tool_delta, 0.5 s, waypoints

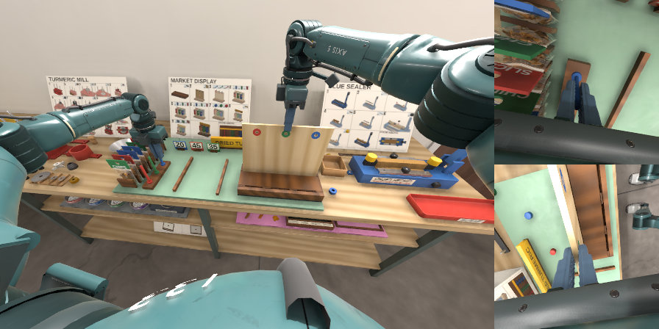R 122 243 447, 0 100 0, -10 0 -99, 8. L -354 412 517, 0 100 0, 100 0 -10, 7. Base. Head 14 42. Camera 490, 0 67 74, 100 0 0

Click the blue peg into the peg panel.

R499500500500500500492 L498523449500510500493 B500500500 E501500
